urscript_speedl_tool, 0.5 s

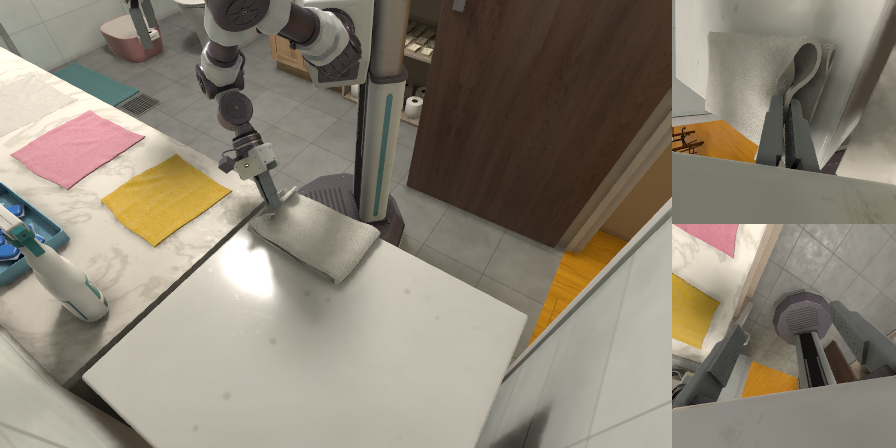R -464 462 1001, 0 100 0, -18 0 98, 104. L -130 660 583, 37 70 -61, -61 68 41, 6. Camera 1540, 0 77 64, 100 0 0

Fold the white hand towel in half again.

speedl(in_tool([0.001, 0.001, 0.000, 0.00, 0.00, 0.00]), a=5) # right
rq_move(0) # right
speedl(in_tool([-0.001, 0.003, -0.001, 0.01, -0.01, 0.00]), a=5) # left
rq_move(225) # left
